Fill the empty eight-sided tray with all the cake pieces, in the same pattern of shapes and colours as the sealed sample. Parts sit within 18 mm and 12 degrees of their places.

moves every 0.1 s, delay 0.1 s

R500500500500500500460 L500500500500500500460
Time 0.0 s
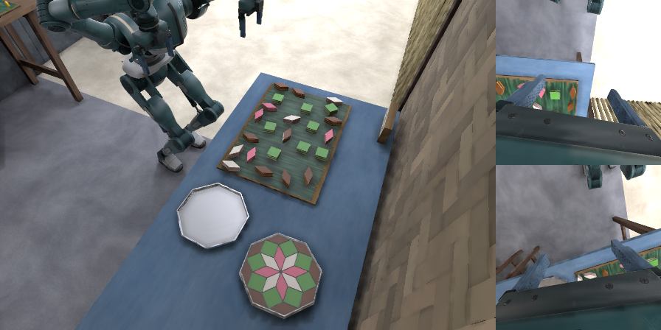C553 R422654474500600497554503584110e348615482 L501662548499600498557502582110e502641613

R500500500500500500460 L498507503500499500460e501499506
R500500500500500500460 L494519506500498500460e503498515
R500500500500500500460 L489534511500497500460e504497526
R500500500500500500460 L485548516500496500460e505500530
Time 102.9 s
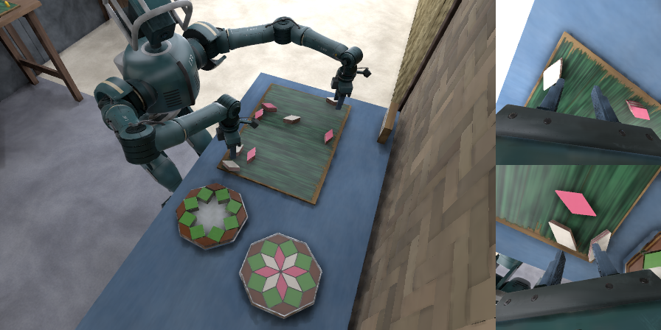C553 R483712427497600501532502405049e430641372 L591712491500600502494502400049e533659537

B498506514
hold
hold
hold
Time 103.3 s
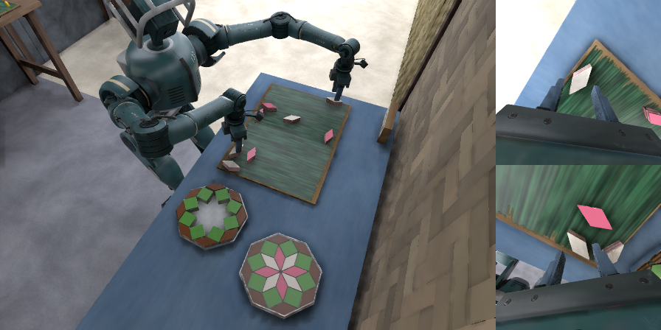C553 R486712431497600501535502406049e438641377 L591711500500600502498502400049e531659547

hold
R501506500 L501506500
R501512500 L501512499500501500500
R501515500 L501515500
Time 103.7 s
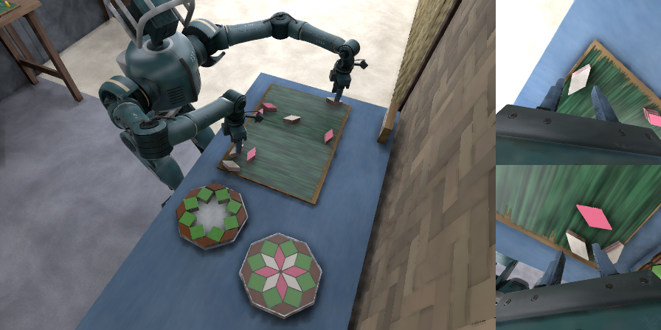C553 R486714431497600501535502406049e438641377 L592713499500600502498502400049e531659547

R500513500501499499500 L500513500
R499508500 L500507500
R499503500500500500500
hold
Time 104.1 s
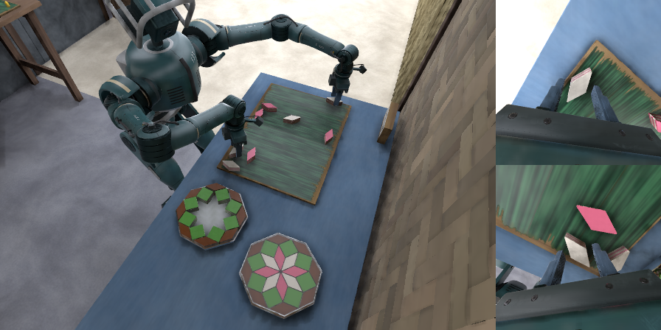C553 R486718431498600502536503407049e439644376 L592717499500600502497502400049e531661547

hold
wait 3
R500499499 L500500499
hold
hold
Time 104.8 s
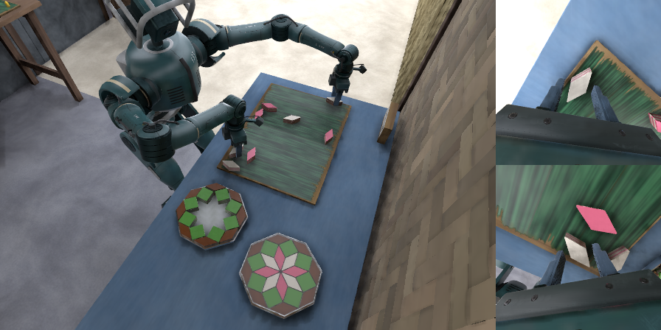C553 R486718431498600502536502407049e439644376 L592717499500600502497502400049e531661546

hold
R500500500500500500475 L500501500500500500475
hold
hold
hold
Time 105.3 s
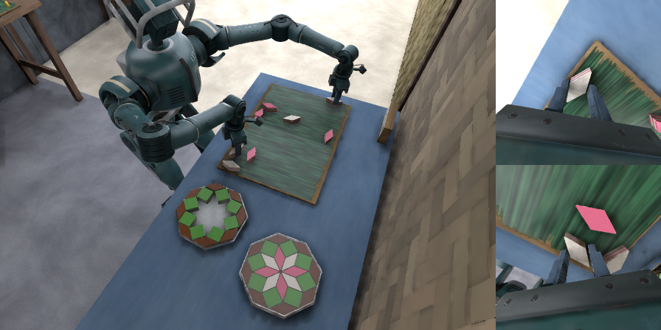C553 R486718431498600502536502407031e439644376 L592717499500600502497502400030e531661546

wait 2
R500499500500500500494 L500498500500500500494
R500494500 L500493500
R500488501 L500487500
R500483501 L500482500
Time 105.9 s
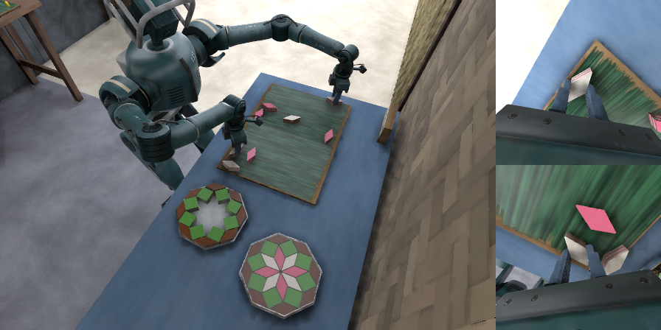C553 R486717431498600502536502407028e438644376 L592716499500600502497502400028e531661546

R500481500 L498481498
R501484496500499500500 L490484492
R503490492500498500500 L480490484500501500500
R506496487500497500500 L469495475500502500500
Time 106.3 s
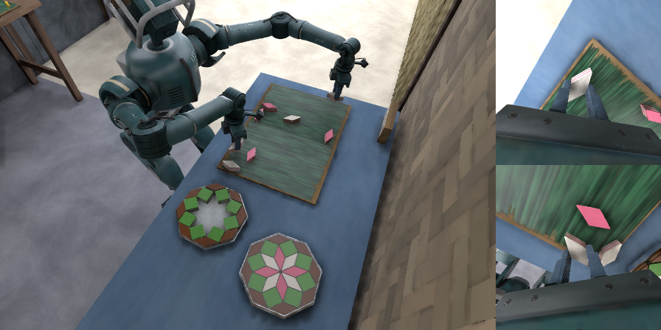C553 R486710431498600502536502407028e437641376 L590709498500600502497502400028e531658547

R508499483500496500500 L460499467500503501500
R508500480500496500500 L455500462500503501500
R508500480500496500500 L452500460500503500500
R509500480500496500500 L451500460500503500500e501495489
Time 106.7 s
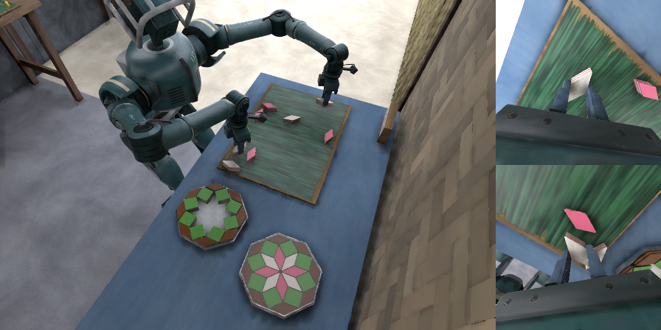C553 R489709424498600502541503409028e434642374 L575708485500600502494502400028e531657548

R509500480500496500500 L450501461500503501500e501493485
R509500479500496500500 L451500460500503501500
R509500480499496499500 L451500460500503501500
R509500480499495499500 L452499460500503500500
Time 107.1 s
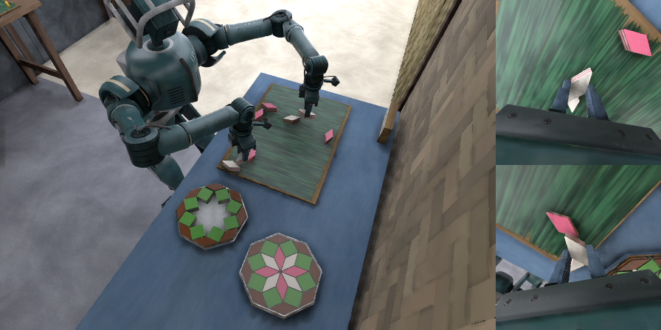C553 R493709416497600502546503411028e433644372 L554708468500600503489503401028e531654541

R508500480500496500500 L452499461500503500500
R508500480500496500500 L451499460499503500500
R508500481500496500500 L451500460499503501500
R509499481500496500500 L452501461500503501500
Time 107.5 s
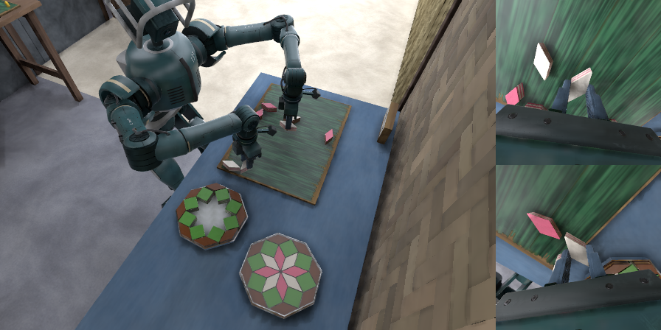C553 R496709407498600501552502414028e431646371 L534708451501600503485503401028e531653528

R509499481500496500500e500500500 L455501464
R507500485500496500500 L464501471500502500500
R505500490500497499500 L474500479499502500500
R502500495 L486500489e495496488
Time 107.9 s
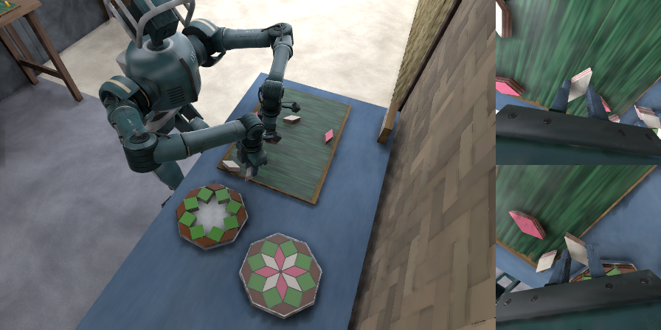C553 R500709400497600501557503418028e431646371 L516708436500600503482503402028e528652512

L495500496500501500500
R500499500
hold
B500499499
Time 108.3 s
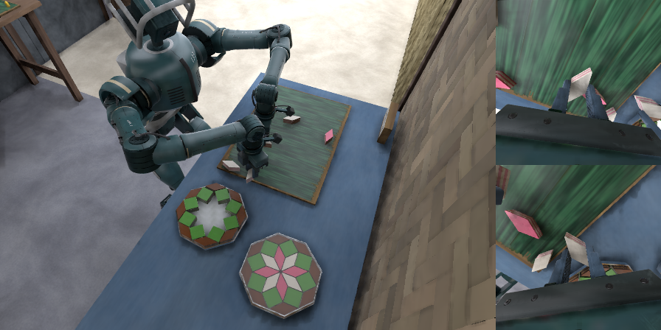C553 R500709398498600501558502418028e431647370 L512708433500600503480503402028e527651508

R500500500 B501495490
B502488474
B503480456
B503473442
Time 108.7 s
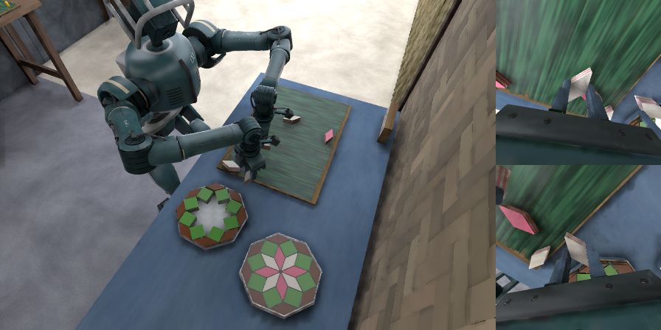C553 R497709394498600501555502417028e426647368 L510708429500600502477502403028e527651503

B504470436
L500499500 B504471436
B503474443
B503480455
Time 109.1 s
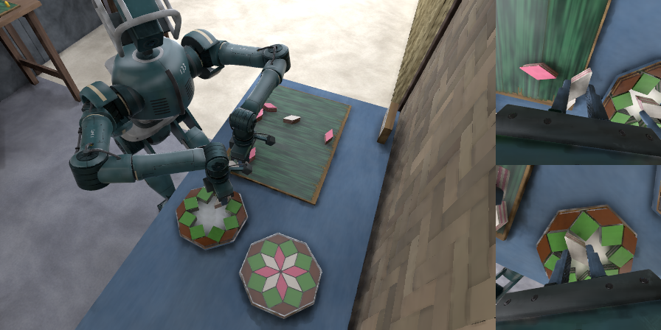C553 R473709370498600502539502408028e399647357 L492708402501600503460503408028e522651472

B502488473
R501500501500500501500
hold
hold
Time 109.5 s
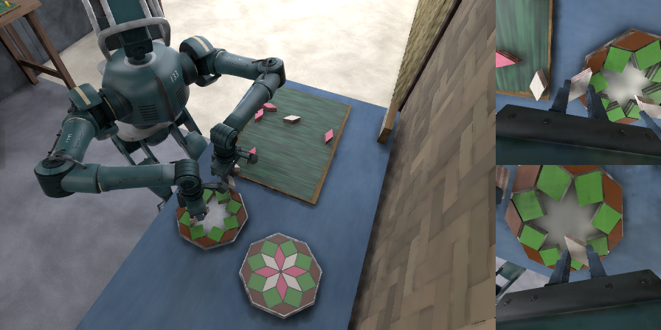C553 R459709360499600502531503405028e385647353 L481708389501600503452503412028e517651457

hold
hold
hold
R499506500
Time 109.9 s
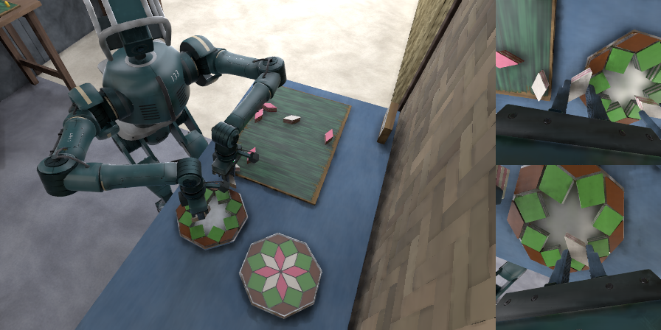C553 R460709360498600502531503405028e386647354 L481708390501600502452503412028e517651458

R498512499
R498515499
R499513499
R498511499
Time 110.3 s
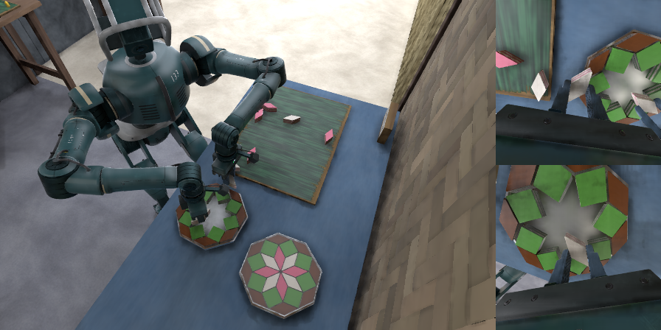C553 R459713360498600502531503405028e385649353 L481708390501600502452503412028e517651458

R497510498
R497508498
R498505498
hold
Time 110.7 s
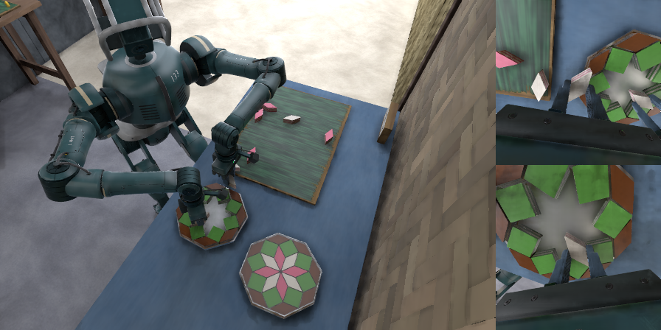C553 R458717359498600502531503405028e384651353 L481708390501600502452503412028e517651458

hold
R500500500
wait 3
R501500501
hold
hold
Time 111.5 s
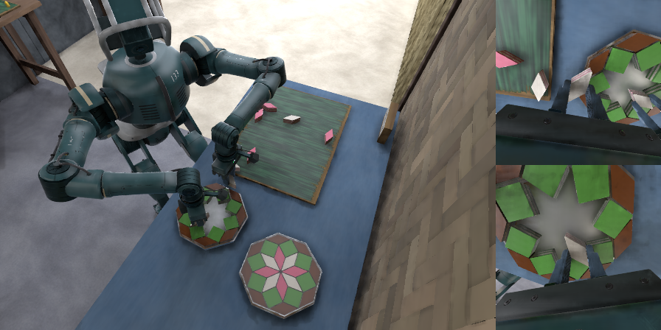C553 R458718359498600502531503405028e384651352 L481708390501600502452503412028e517651458

hold
R500500500500500500515
R500500500500500500513
hold
hold
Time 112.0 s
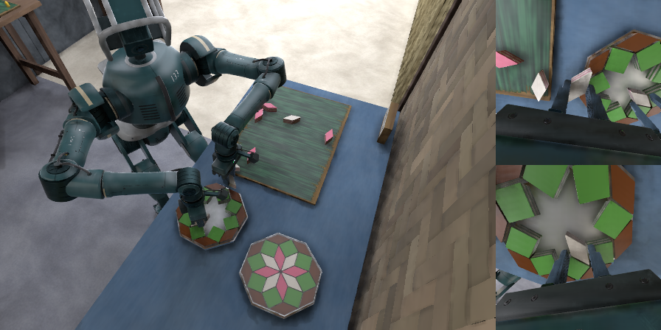C553 R458718359498600502531503405039e385651352 L481708390501600502452503412028e517651458

R500497500
R500492500
R497489486500508500500 L489501490
R492489462500521501500 L469502472
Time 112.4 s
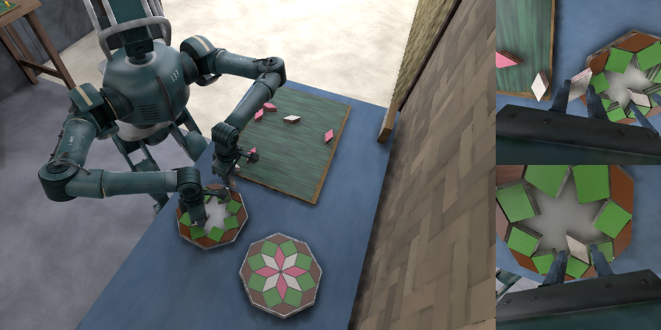C553 R458716359498600502531503405041e384651353 L481708390501600502452503412028e517651458

R488491443500530500500 L453505459500501500500
R486494437500533500500 L449508455
R489497451499527500500 L461508465
R494500475 L480504482
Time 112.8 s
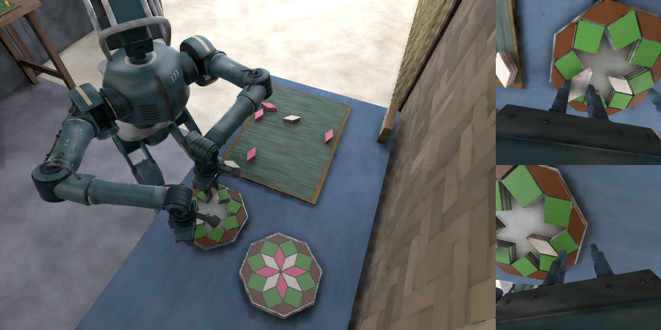C553 R454712339499600503494503400041e381651352 L465710376501600503452503413028e503653442

hold
R501500500500500500500
hold
hold
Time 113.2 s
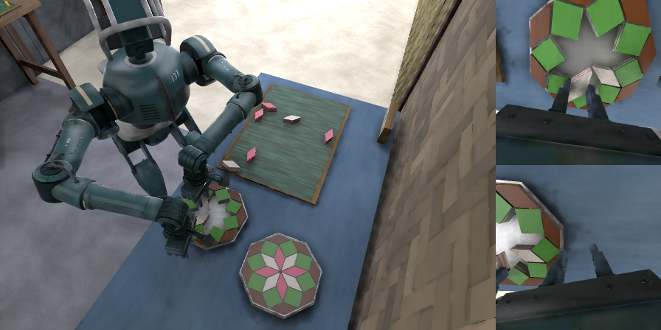C553 R453712333499600503482503402041e381651352 L460711371501600502452502413028e498654438

hold
hold
L501500501
L502500501
hold
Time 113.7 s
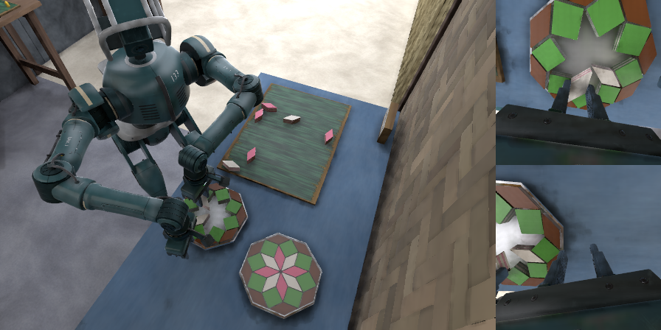C553 R453712333499600503482503402041e381651352 L460711371501600502452502413028e498654438

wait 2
L499501499
L498502499
L498506499
L499510500
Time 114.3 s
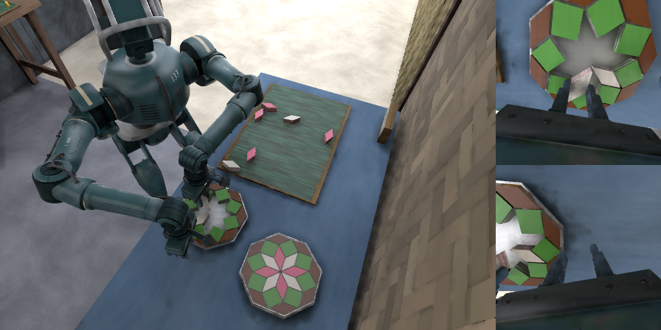C553 R453712333499600503482503402041e381651352 L460712371501600502452502413028e498654438

L500511501
L500509503
L499507503
L499506502
